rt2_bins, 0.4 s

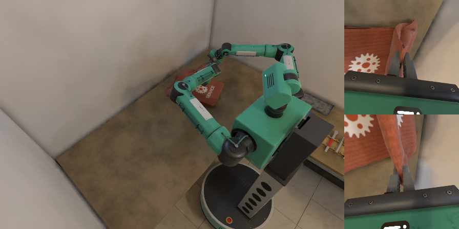R 734 -332 191, 57 24 -79, 72 31 62, 7. L 650 -105 186, 57 25 -78, 72 30 62, 8. Base. Camera -111 734 1242, 48 -39 -78, -66 -75 -3

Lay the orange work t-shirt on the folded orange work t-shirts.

0 107 119 108 126 132 129 244 107 120 108 127 131 128 242 128 128 128
